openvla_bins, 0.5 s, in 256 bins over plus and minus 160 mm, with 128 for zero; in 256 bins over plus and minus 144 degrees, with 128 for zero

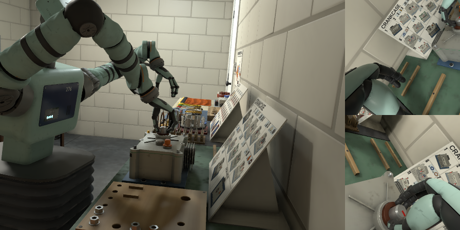R -31 48 1047, -5 98 18, 97 1 23, 24, tips 13 21 104, 20 57 105, 5 57 105. L -31 -90 1294, -5 98 18, -89 -13 44, 66, tips 13 0 105, 20 -79 106, 5 -78 105. Camera 1241, 6 -98 -18

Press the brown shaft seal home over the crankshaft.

129 128 128 128 128 128 255 128 104 127 127 150 127 126 152 128 129 128 128 128 128 128 210 128 128 128 128 128 128 128 128 128
